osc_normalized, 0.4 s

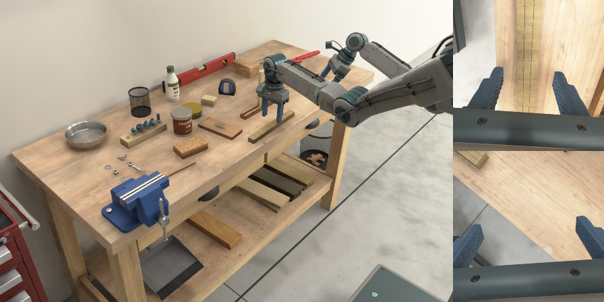R 675 -246 974, 36 35 -87, 69 -72 0, 110. L 713 40 936, 0 0 -100, 100 -1 0, 58. Camera -114 1162 1766, 56 -59 -58, -73 -69 0

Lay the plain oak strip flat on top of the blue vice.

[0.000, 0.000, 0.000, 0.000, 0.000, 0.000, -1.00, -0.009, 0.003, -0.106, 0.000, 0.004, 0.068, -0.06]
